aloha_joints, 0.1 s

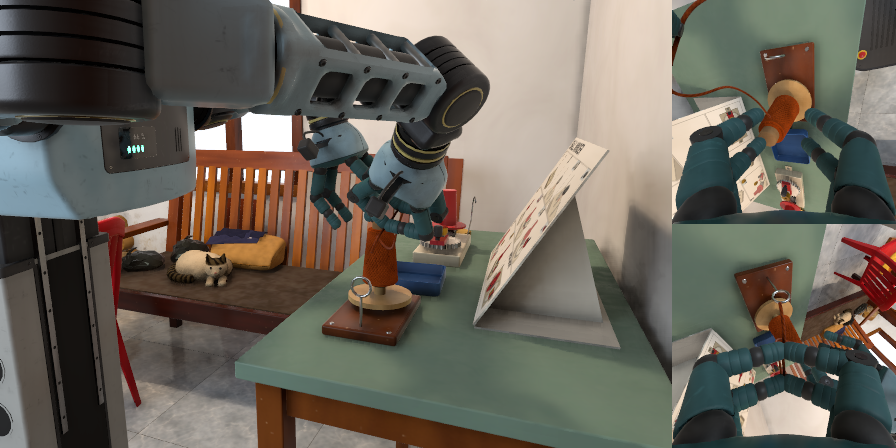R joints 92 33 -94 88 -49 67 62, 454 10 172, -28 62 -73, -89 12 44, 0, tips 19 -5 108, 19 5 108, -19 5 108, -19 -5 108. L joints 107 41 -98 131 -96 85 -105, 391 99 165, 30 3 -95, -92 26 -28, 41, tips 19 29 131, 19 -29 131, -19 -28 131, -19 28 131. Torso joints 651. Base. Camera 533 -606 304, -23 95 -21, 97 24 0
[1.869, 0.716, -1.714, 2.286, -1.670, 1.492, -1.829, 0.37, 0.019, 0.029, 0.131, 0.019, -0.029, 0.131, -0.019, -0.028, 0.131, -0.019, 0.028, 0.131, 1.614, 0.571, -1.641, 1.537, -0.853, 1.173, 1.090, 0.00, 0.019, -0.005, 0.108, 0.019, 0.005, 0.108, -0.019, 0.005, 0.108, -0.019, -0.005, 0.108, 0.651, 0.000, 0.000, 0.000]

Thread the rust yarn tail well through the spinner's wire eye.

[1.843, 0.530, -1.775, 2.374, -1.882, 1.501, -1.599, 0.31, 0.019, 0.026, 0.131, 0.019, -0.024, 0.131, -0.019, -0.025, 0.131, -0.019, 0.024, 0.131, 1.574, 0.400, -1.602, 1.322, -0.786, 1.188, 1.073, 0.00, 0.019, 0.008, 0.097, 0.019, -0.014, 0.090, -0.019, -0.013, 0.089, -0.019, 0.014, 0.089, 0.651, 0.000, 0.000, 0.000]
